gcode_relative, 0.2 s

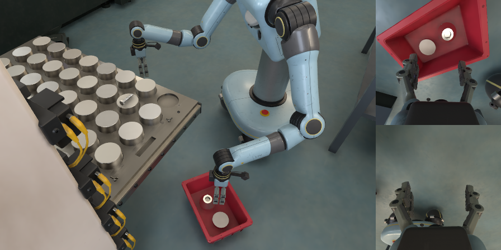R 628 -241 355, 0 0 -100, 0 -100 0, 104. L 411 454 186, 1 1 -100, -30 -95 -1, 83. Camera 652 953 1204, -15 -66 -74, -97 22 -1

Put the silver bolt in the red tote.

T2 G91 G1 X0.6 Y-3.1 Z11.1 A0.1 B0.4 C1.5 S83.1
